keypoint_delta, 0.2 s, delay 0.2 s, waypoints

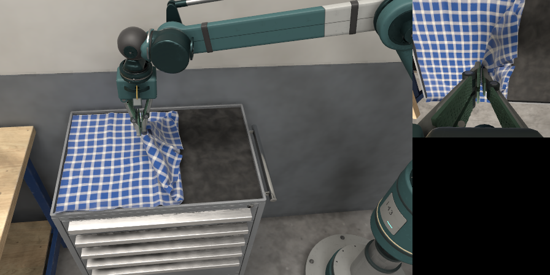R -175 847 805, -3 100 -1, 99 3 11, 3. Camera 1014, 3 74 67, 100 -4 0

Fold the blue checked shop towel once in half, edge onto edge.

R396520489504501501512499502
